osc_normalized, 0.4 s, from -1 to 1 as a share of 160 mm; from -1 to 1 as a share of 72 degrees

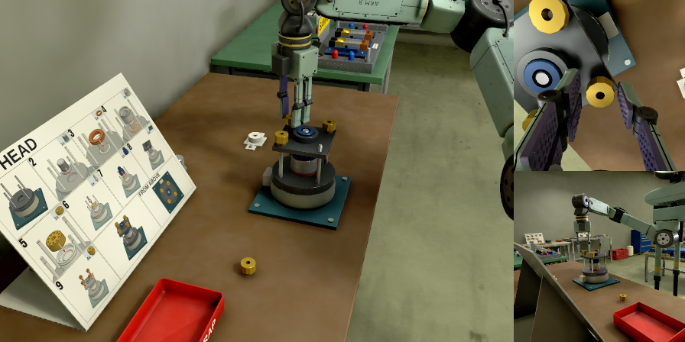R 684 -185 183, 0 0 -100, 87 -50 0, 36. Base. Camera 451 713 643, 28 -79 -55, -95 -32 -1

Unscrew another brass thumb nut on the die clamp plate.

[-0.003, 0.001, -0.001, -0.001, -0.001, -0.148, 0.70, 0.000, 0.000, 0.000]
